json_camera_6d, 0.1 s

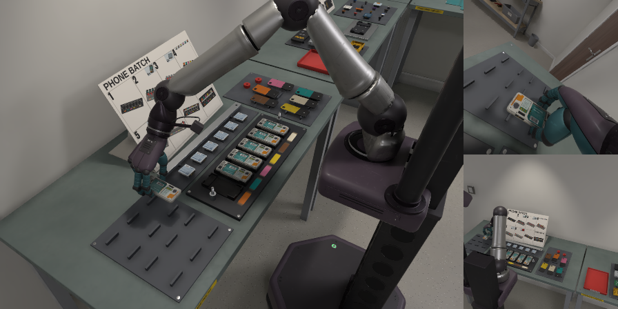R -200 79 910, -1 74 67, -52 57 -64, 39, tips 15 19 124, 24 74 126, 6 74 125, -10 43 56, -22 42 51. Camera 737, 0 -75 -67
{"arm": {"position": [-0.200, 0.079, 0.910], "rotation": [0.853, 0.355, -0.383, -0.522, 0.568, -0.636], "gripper": 0.039, "thumb": [0.015, 0.019, 0.124], "index": [0.024, 0.074, 0.126], "middle": [0.006, 0.074, 0.125], "ring": [-0.010, 0.043, 0.056], "little": [-0.022, 0.042, 0.051]}}

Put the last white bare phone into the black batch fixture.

{"arm": {"position": [-0.168, 0.062, 0.915], "rotation": [0.853, 0.345, -0.392, -0.522, 0.566, -0.638], "gripper": 0.025, "thumb": [0.018, 0.049, 0.116], "index": [0.022, 0.058, 0.122], "middle": [0.006, 0.059, 0.121], "ring": [-0.011, 0.043, 0.056], "little": [-0.022, 0.042, 0.051]}}
